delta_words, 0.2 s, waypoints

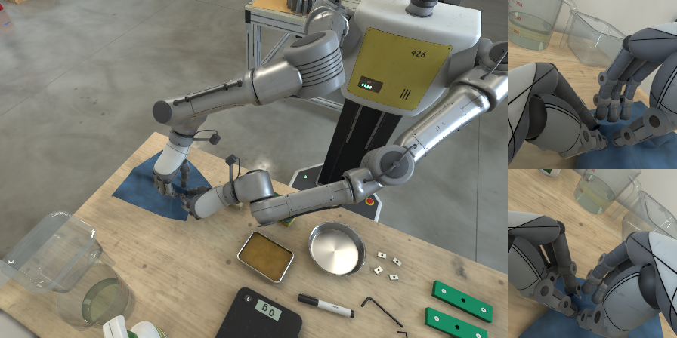R -210 690 444, 0 100 0, -59 0 -81, 17, tips 16 35 134, 25 70 135, 6 67 136, -11 66 131. L -196 711 433, -67 53 53, 62 0 78, 0, tips 17 -42 136, 18 -57 136, 7 -47 70, -11 -45 62. Camera 759, 1 80 60, 100 -1 0

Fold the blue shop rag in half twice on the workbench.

R left 5 up 7 away 3 open 5t499496500i500502500m500504499r500505500 L right 0t502480493i503518493m500499498r500499498
